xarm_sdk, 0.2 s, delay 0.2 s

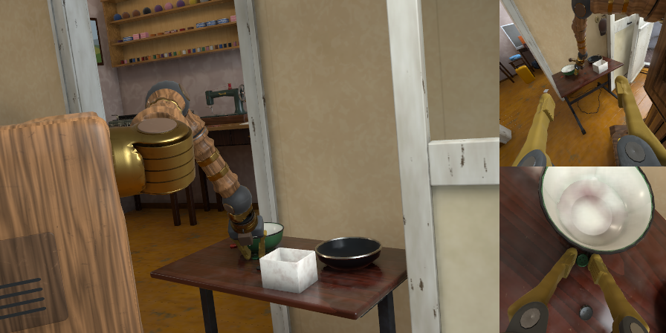R 522 -505 601, 50 -26 -82, -43 -90 3, 21. L 338 62 900, 15 -96 -22, -99 -16 3, 100. Camera -825 -139 1045, 95 -27 -15, -29 -95 -12
right.set_servo_cartesian([522.3, -505.2, 600.5, 178.3, -34.4, -24.6])
right.set_gripper_position(178)
left.set_servo_cartesian([337.8, 62.1, 899.6, 172.3, -77.1, -73.4])
left.set_gripper_position(850)

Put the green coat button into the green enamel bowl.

right.set_servo_cartesian([527.9, -496.2, 600.6, 178.1, -34.4, -24.5])
left.set_servo_cartesian([337.6, 62.4, 899.6, 172.4, -77.1, -73.5])
